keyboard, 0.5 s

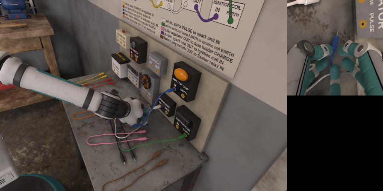R 15 520 573, 43 67 61, 88 -17 -44, 24, tips 0 -21 147, 19 -6 147, 11 16 146, -12 16 146, -20 -6 147. Base. Camera 553, 3 59 80, 100 -5 0

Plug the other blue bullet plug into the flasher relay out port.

> d3 f2 w1 k2 q6 z5 thumb 0 -2 0 index 2 -1 1 middle 2 2 1 ring -1 2 0 little -2 -1 1
